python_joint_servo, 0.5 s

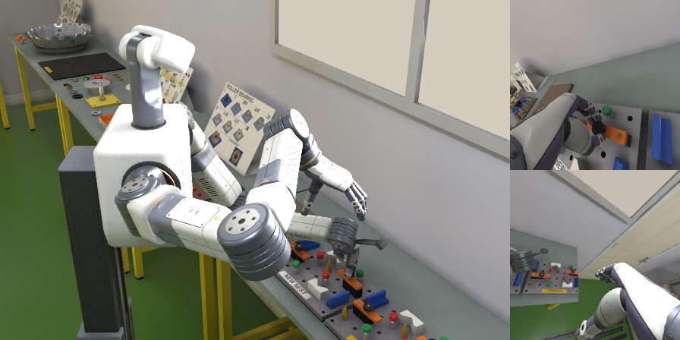R joints 108 50 -81 128 -103 93 -103, 461 -150 454, 0 0 -100, 100 0 0, 96, tips 15 -12 123, 21 106 124, 4 106 125, -13 107 122, -28 104 102. L joints 30 4 -36 77 -18 -108 98, 567 166 65, 0 2 -100, -28 -96 -2, 20, tips 16 -28 124, 24 -63 125, 6 -63 125, -10 -40 62, -21 -39 56. Torso joints 888. Base. Camera 295 -1302 1126, 0 90 -44, 100 0 -1
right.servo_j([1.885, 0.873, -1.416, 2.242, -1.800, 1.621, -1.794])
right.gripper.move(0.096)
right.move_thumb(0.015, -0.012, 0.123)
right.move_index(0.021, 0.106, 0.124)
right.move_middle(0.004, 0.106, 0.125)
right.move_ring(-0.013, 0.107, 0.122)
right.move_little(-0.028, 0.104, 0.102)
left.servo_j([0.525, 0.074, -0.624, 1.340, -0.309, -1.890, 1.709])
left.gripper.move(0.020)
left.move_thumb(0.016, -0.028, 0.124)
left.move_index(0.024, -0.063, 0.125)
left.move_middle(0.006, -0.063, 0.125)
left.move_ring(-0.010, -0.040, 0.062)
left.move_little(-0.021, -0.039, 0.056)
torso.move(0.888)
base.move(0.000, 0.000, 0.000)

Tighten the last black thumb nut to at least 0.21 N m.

right.servo_j([1.884, 0.872, -1.417, 2.241, -1.801, 1.621, -1.794])
left.servo_j([0.431, 0.469, -0.750, 1.688, 0.114, -1.277, 0.920])
left.gripper.move(0.005)
left.move_thumb(0.015, -0.043, 0.120)
left.move_index(0.023, -0.055, 0.123)
left.move_middle(0.006, -0.057, 0.122)
left.move_ring(-0.010, -0.041, 0.058)
left.move_little(-0.021, -0.040, 0.053)
